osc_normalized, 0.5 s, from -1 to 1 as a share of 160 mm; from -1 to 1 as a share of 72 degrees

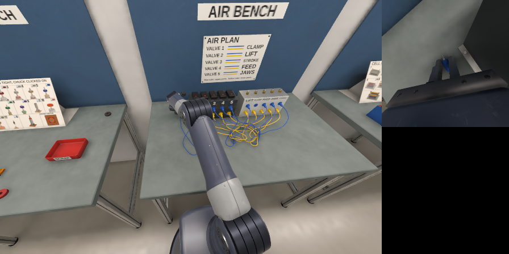R 783 129 16, 47 -16 -86, -33 -95 0, 18. Base. Camera 22 145 657, 69 -8 -72, -11 -99 0

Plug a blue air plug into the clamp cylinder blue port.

[-0.002, -0.001, 0.061, 0.000, 0.000, 0.000, 0.54, 0.000, 0.000, 0.000]
